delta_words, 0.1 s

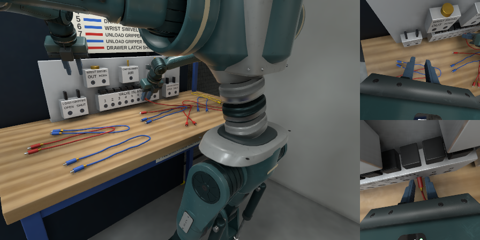R -171 295 1029, -38 83 41, 74 0 68, 26. L -364 116 719, -16 83 53, 96 0 29, 26. Base. Camera 345, 1 38 93, 100 -3 0

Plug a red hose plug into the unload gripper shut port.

R near 1 tipaway 0 open 2 L right 0 B500500500
